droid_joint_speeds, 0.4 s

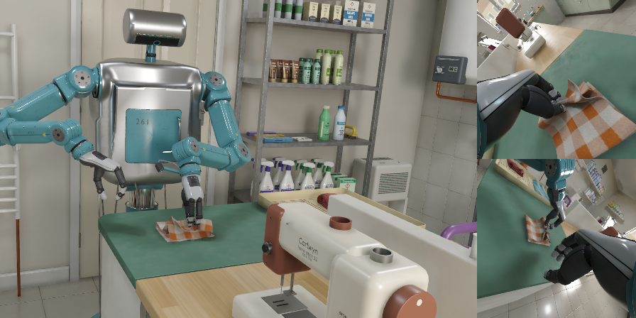R joints 25 60 -32 123 70 -52 -10, 417 -203 974, 10 14 -99, 60 78 17, 32, tips 15 23 125, 21 70 125, 4 70 125. L joints 45 8 -58 92 6 -87 58, 508 12 906, 0 0 -100, -100 -1 0, 0, tips 14 -38 125, 20 -53 125, 4 -54 124. Torso joints 365. Base. Camera 1838 -492 1417, -88 43 -21, 42 90 7

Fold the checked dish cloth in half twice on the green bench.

[0.00, 0.00, 0.00, 0.00, 0.00, 0.00, 0.00, 0.66, 0.000, 0.000, 0.000, 0.000, 0.000, 0.000, 0.000, 0.000, 0.000, 0.02, -0.01, 0.03, 0.03, 0.03, -0.07, -0.02, 1.00, 0.000, 0.000, 0.000, 0.000, 0.000, 0.000, 0.000, 0.000, 0.000, 0.000, 0.000, 0.000, 0.000]
